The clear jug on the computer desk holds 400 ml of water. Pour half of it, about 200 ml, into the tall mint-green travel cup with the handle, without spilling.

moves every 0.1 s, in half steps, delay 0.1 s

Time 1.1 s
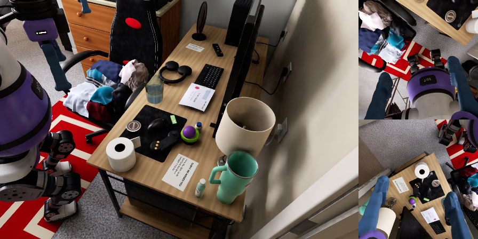C547 R439576350500600500458500591100e378557312 L416582464500600500541500409100e358563506

hold
R501502498
R501504494500498500500
R501510483501496498500
R500520471503494499500e490516480
R500528462503490499500e486520474
R501536459503488499500e486530467
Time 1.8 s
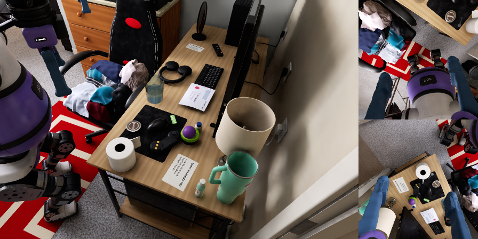C547 R439579345500600501455499589100e376561307 L416582464500600500542500409100e358563506

R501548454505484498500e487540461
R502558453505478498500e487548457
R503568455505474498500e489554457
R503578464507468499500e493564457
R506588477508462497500e499572460
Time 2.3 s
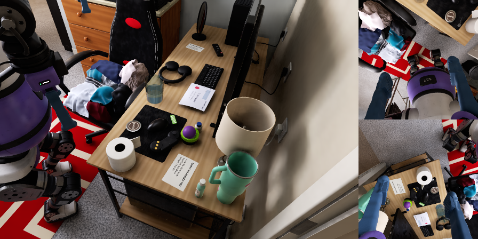C547 R439597332501600508435495575100e373575295 L416582464500600500542500409100e358563506

R508594493506456496500e505576465
R510598511505450494500e515580472
R512598532506442492500e525584479
R511594552507436490500e535584487
R511586571506430487500e543578498
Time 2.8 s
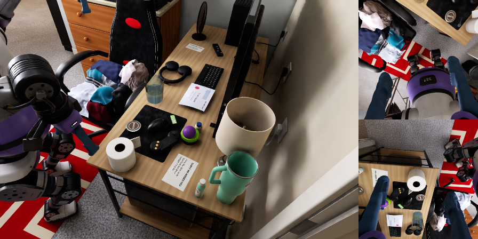C547 R442622336502599515408496539100e378598288 L416582464500600500541500409100e358563506

R510576588503424484500e552574506
R505564604502422481500e560566517
R498550614502420477500e563554527
R492538617499418473500e565542532 Le500500500
R488526618497418472500e568528538
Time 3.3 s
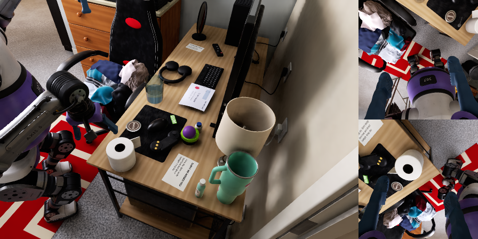C547 R443640363506598520407513466100e394615294 L416582464500600500541500409100e358563506

R479516622495414467500e569516545
R473512611495420469500e560506543
R468506598494426471500e555494543
R465502585492432470500e548488544
R466498574492438470500e543486540
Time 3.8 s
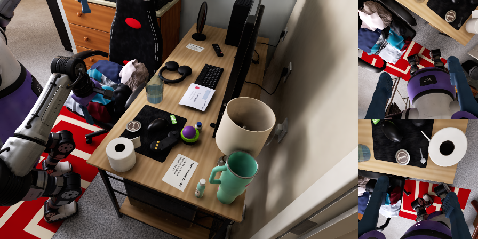C547 R436644393519596523463528411100e412616307 L416582464500600500542500409100e358563506

R467498562492444474500e533480537 Le497498501
R470500550492452479500e527480532
R473500538493460481500e521482527
R478500529494468484500e515480525
R484500521494478489500e513486519
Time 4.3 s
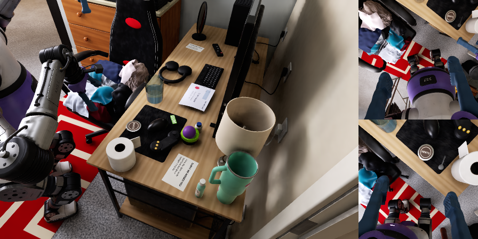C547 R427644408528592526514523404100e419611316 L416582464500600500541500409100e358562506

R490500513497486492500e507490510
Re501498503
R498498499500498500500
R500500500
hold
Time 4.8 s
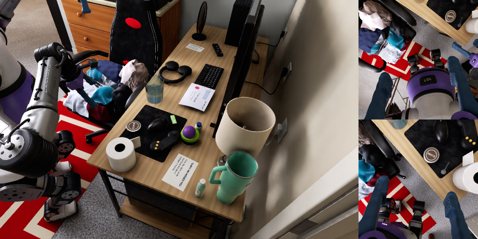C547 R425643410530591527525520405100e420610318 L416582464500600500542500409100e358563506

hold
R501502503501500498500
R505506509503500495500
R513514519503498488500
R522522530504496482500
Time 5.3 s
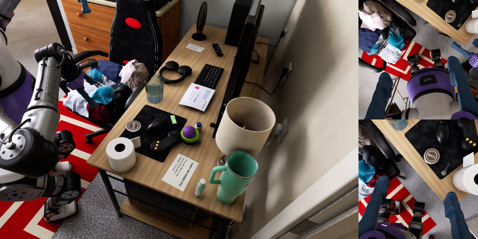C547 R426644412533590528525520405100e421611319 L416582464500600500542500409100e358563506

R530530540505496476500
R536538550507496470500
R538542555509494467500
R539544558510494463500
R539544558510494463500
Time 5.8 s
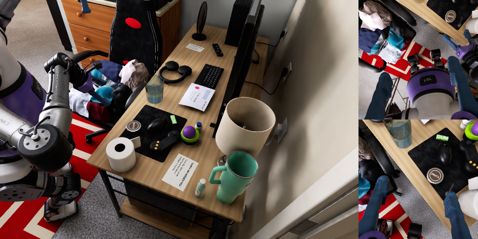C547 R436654424553577535535518408100e427618329 L416582464500600500542500409100e358563506

R539544560510494463500
R541544559509494462500
R541544559509494462500
R541544559509494462500e509542548
R539544558510492463500
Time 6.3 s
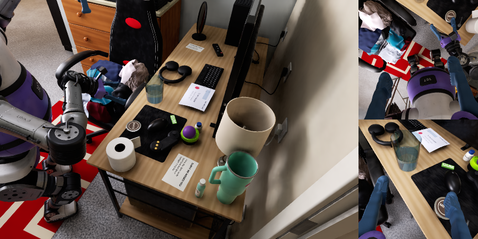C547 R447667441574551544545511411100e431630342 L416582464500600500541500409100e358563506

R539542558510492465500
R539542560510494465500
R533536553508494468500
R527532541506496472500
R520522529505496480500
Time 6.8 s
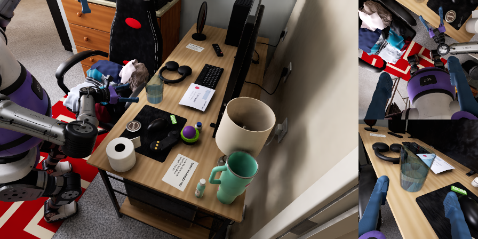C547 R457678456583522552553503415100e430642355 L416582464500600500542500409100e358563506

R513514519503498488500
R508506510503498493500
hold
hold
hold
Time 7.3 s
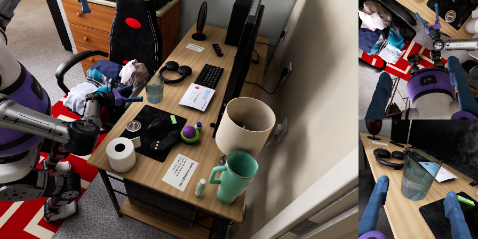C547 R459681460583513554555500416100e429645357 L416582464500600500542500409100e358563506

hold
R505504503
R513510506
R522516510
R530520516
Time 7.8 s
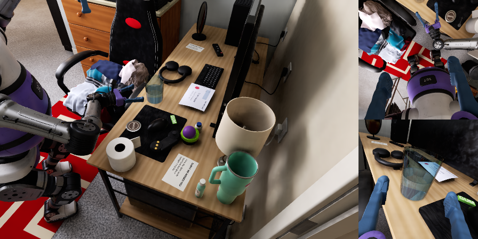C547 R461682461583514554554500416100e429646359 L416582464500600500542500409100e358563506

R536522521
R538520522e503498528
R536516521e503498528
R535512520
R533512520
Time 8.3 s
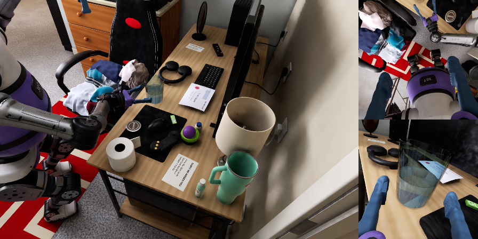C547 R471687467583513554554500416100e429646365 L416582464500600500542500409100e358563506

R533510520
R532508521
R530506521
R522504515
R514504509
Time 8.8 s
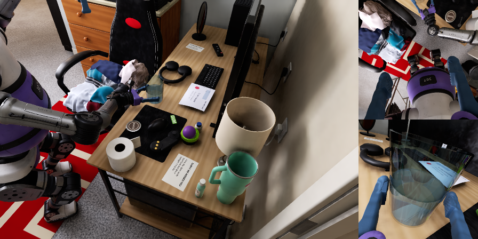C547 R480690473583513554554500416100e429647371 L416582464500600500542500409100e358563506

R506502505
R504502502
hold
R501500498498502499460
R501500498498502499460
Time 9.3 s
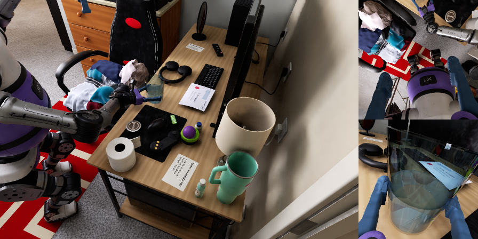C547 R481690474583513554554500416100e428647372 L416582464500600500541500409100e358563506

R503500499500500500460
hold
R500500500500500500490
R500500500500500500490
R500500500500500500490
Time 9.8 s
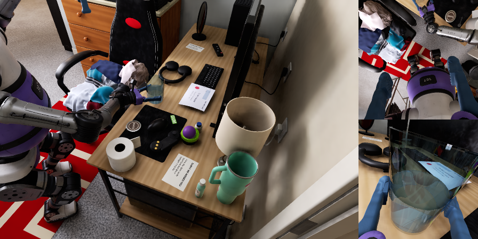C547 R481690473583513553554500416096e429647372 L416582464500600500542500409100e358563506

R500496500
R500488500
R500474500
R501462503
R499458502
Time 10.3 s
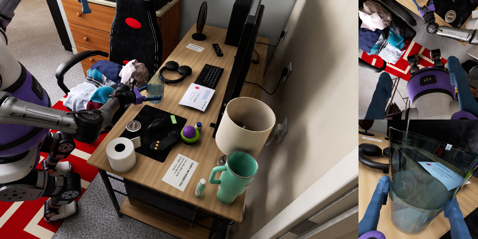C547 R481687473583514553554500416096e430645371 L416582464500600500542500409100e358563506

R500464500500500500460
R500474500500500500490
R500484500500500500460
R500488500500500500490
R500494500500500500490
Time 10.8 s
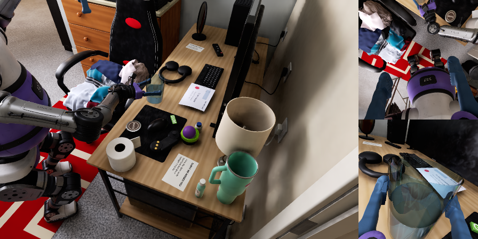C547 R481680473583514553554500416100e431642370 L416582464500600500542500409100e358563506

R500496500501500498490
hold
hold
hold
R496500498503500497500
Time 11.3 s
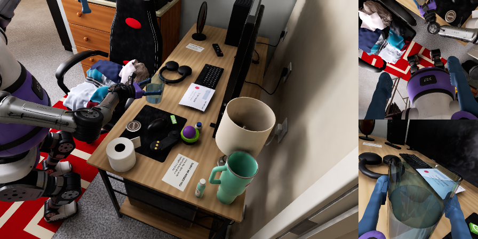C547 R481680473583513553554499416099e431642370 L416582464500600500542500409100e358563506

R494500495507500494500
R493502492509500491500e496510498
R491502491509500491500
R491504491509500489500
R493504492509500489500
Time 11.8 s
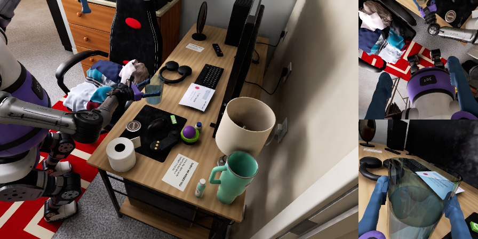C547 R480680472584504554554502416099e429646369 L416582464500600500542500409100e358563506

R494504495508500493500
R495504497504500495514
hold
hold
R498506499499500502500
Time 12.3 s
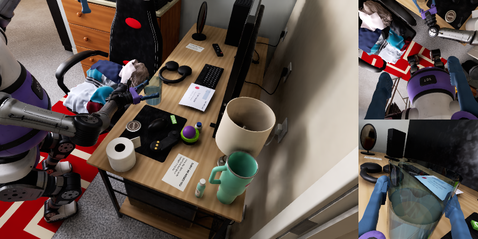C547 R478681471584496554554503416100e428648369 L416582464500600500541500409100e358563506

R498510499498500504500
R498516499496500505500
R500518500493500506500
R500522500492500507500
R498524499491500509500
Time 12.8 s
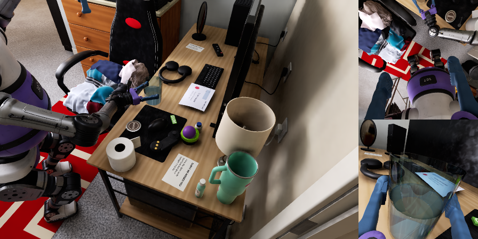C547 R478684471584501554554502416100e428649369 L416582464500600500542500409100e358563506

R498522499491500509500
R501518498492500507500
R503512499494500504500
R502508501497500503500
hold
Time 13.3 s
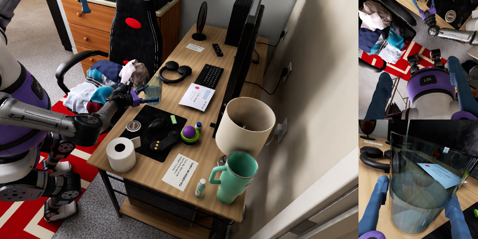C547 R478690471584510554554500416100e428648369 L416582464500600500542500409100e358563506

hold
R498500499500500500460
R498500499500500500460
R500500500500500500460
R500500500500500500460
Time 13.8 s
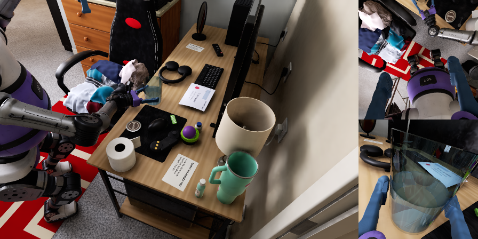C547 R478690470584510554554500416095e428648369 L416582464500600500542500409100e358563506

R500500500500500500490
R500500500500500500490
R500500500500500500490
hold
hold
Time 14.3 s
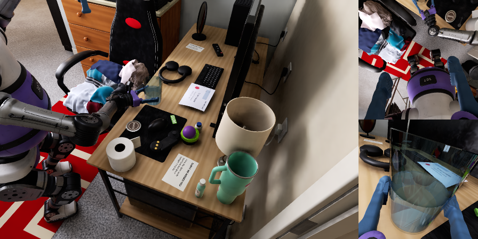C547 R478690470584510554554500416095e428648369 L416582464500600500542500409100e358563506

hold
hold
R500494500
R502486501
R502474501
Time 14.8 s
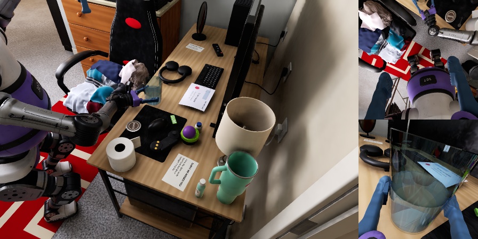C547 R478690470583511554554500416095e428648369 L416582464500600500542500409100e358563506

R500464500
R500460500
R500462500
R500470500
R500480500
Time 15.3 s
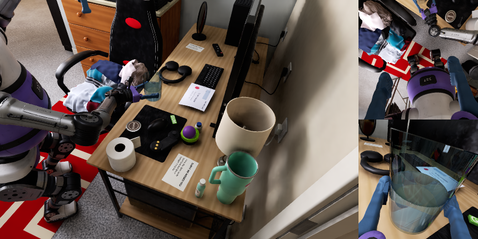C547 R478681470584511554554500416095e430644367 L416582464500600500542500409100e358563506

R500490500
hold
hold
R500490500
R499480497e505484498
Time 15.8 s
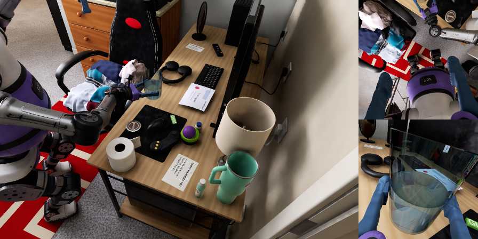C547 R478679470584511554554500416095e430643366 L416582464500600500541500409100e358563506

R501466489501502498500
R502456477501504498500
R505450460500506500500
R506444448500508500500
R509444434501512498500
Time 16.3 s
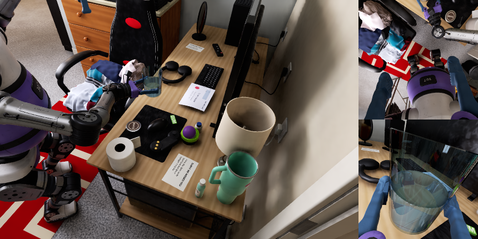C547 R479669464585511551551500414095e432636358 L416582464500600500542500409100e358563506

R509444423501514498500
R511446415500514500500e495468434
R513446409501516498500e492466432
R517448406501516498500e486470434
R518450405500516500500e481470432
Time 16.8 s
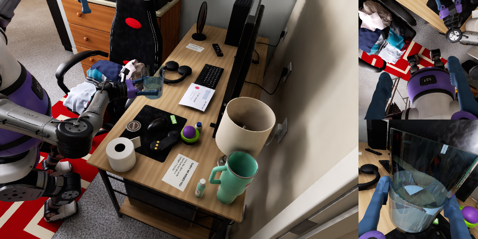C547 R482654441591510539539500408095e430628340 L416582464500600500542500409100e358563506

R521450402498518499500e477470430
R524452401498518499500e474472437
R526458402499518497500e470474436
R527460402499518497500
R527464404498518499500
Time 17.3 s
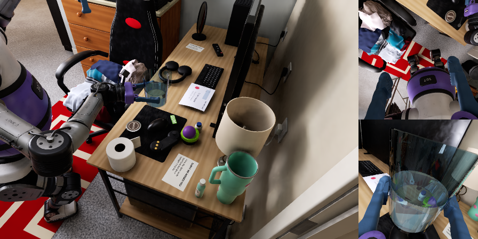C547 R488642414597511524524498403095e423620321 L416582464500600500542500409100e358563506

R529460403498518499500
R529462403498518499500
R530460402498518499500
R530462402496518498500
R530464402496518498500
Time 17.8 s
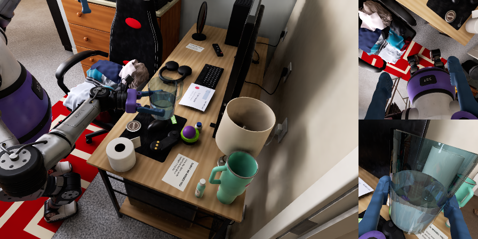C547 R497632387599511507507496400095e412617308 L416582464500600500542500409100e358563506

R533466401498518499500
R536470402496518500500
R541472407494518499500
R545474408496518500500
R547478407494518499500
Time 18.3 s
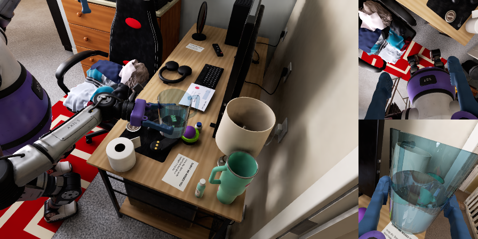C547 R507624360599511489490492401095e405615301 L416582464500600500542500409100e358563506

R549480408493518501500e496490498 Le500500500
R554486411493518501500
R559488415491518500500
R562494418490518502500
R562496418490518502500
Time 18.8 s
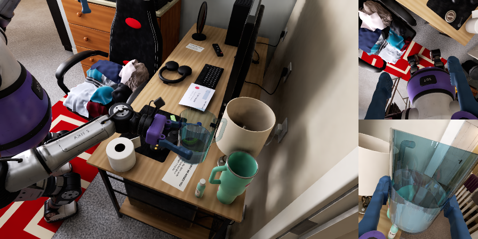C547 R523621335595511471473485405095e407614303 L416582464500600500542500409100e358563506

R563500421488518503500
R564502424485516504500
R557506434482514505500e536492541
R549512446481512507500e536492541
R537512462479508508500e532500537
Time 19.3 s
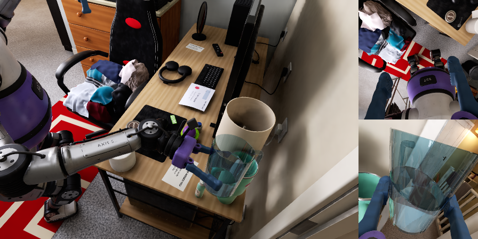C547 R540622313589510455460471413095e417613313 L416582464500600500542500409100e358563506

R526518477478506510500
R513518491481504509500
R506514501483502508500
R503510503487500505500
R500508504491500505500
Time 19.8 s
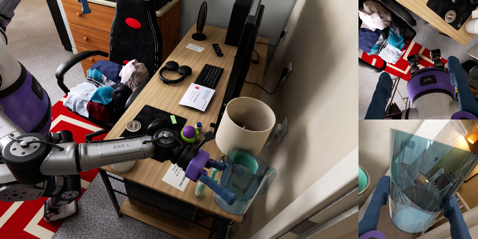C547 R546627308586509450459452422095e421614318 L416582464500600500542500409100e358563506

hold
hold
R499496502
hold
R499498502498500499500
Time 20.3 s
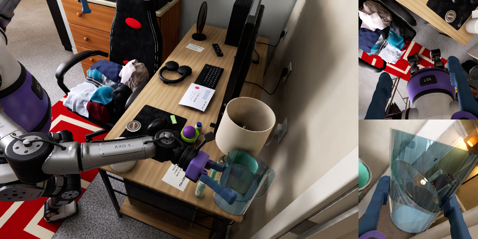C547 R546628309586509450460450423095e421614318 L416582464500600500542500409100e358563506

hold
R499498502497500501500
R498498499492500503500
R498500499484500506500
R498504499477500511500
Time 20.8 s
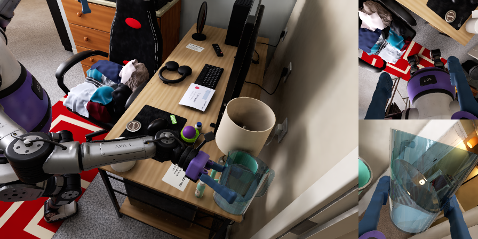C547 R546628309586508449461446426095e421614319 L416582464500600500542500409100e358563506

R499508502474500514500
R500508504471500515500
R500506504471500515500
R500502504474500512500
R500500504478500510500
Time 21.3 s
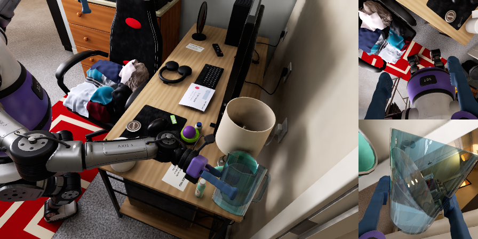C547 R546631309585507447470424443095e422615321 L416582464500600500541500409100e358563506

R501498503483500508500
R502498501488500508500
R499496502489500506500
R498494504492500503500
R499496502492500503500
